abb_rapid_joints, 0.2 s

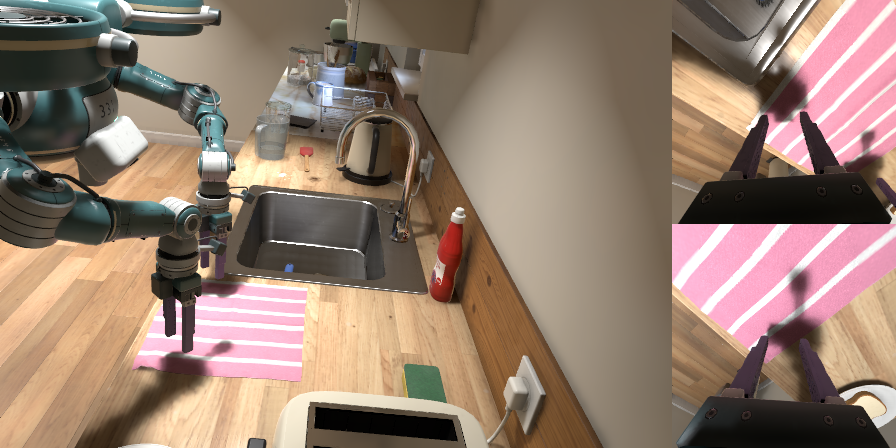R joints 71 47 -99 102 -110 74 13, 317 -205 965, 0 -5 -100, 72 -69 3, 46. L joints 72 16 -100 87 74 -71 -59, 322 29 965, 0 -6 -100, 72 -69 4, 46. Torso joints 716. Camera 535 -920 1576, 4 89 -45, 99 1 11
T_ROB_R: MoveAbsJ [70.7,47.2,-98.6,102.0,-109.9,73.6,13.0], vmax, fine, tool0;
T_ROB_R: g_MoveTo 45.7;
T_ROB_L: MoveAbsJ [72.0,16.0,-100.1,87.3,73.8,-71.4,-59.2], vmax, fine, tool0;
T_ROB_L: g_MoveTo 45.9;
Set_torso [715.8];

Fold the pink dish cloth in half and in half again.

T_ROB_R: MoveAbsJ [69.1,43.3,-95.6,97.2,-111.0,76.6,39.4], vmax, fine, tool0;
T_ROB_L: MoveAbsJ [70.2,15.7,-96.7,81.2,75.6,-69.5,-53.0], vmax, fine, tool0;
